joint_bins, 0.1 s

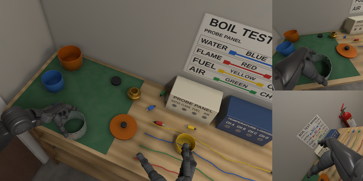R joints 42 3 -41 137 0 -90 113, 412 59 359, 43 89 -18, 90 -44 -3, 96, tips 15 -12 123, 21 106 124, 4 106 125, -13 107 122, -28 104 102. L joints -32 30 42 133 48 -66 45, 308 420 67, 33 -40 -86, -77 -63 0, 72, tips 15 12 123, 15 -105 124, 6 -44 75, -10 -40 66, -21 -40 59. Torso joints 330. Base. Camera 218 -16 887, 40 40 -82, 78 -62 7

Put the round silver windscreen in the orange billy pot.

128 128 128 128 128 128 128 255 128 128 128 128 128 128 128 128 128 128 128 128 128 128 128 128 128 128 128 128 128 128 144 128 128 128 128 126 128 128 128 128 128 128 128 128 128 128 128 128 128 128
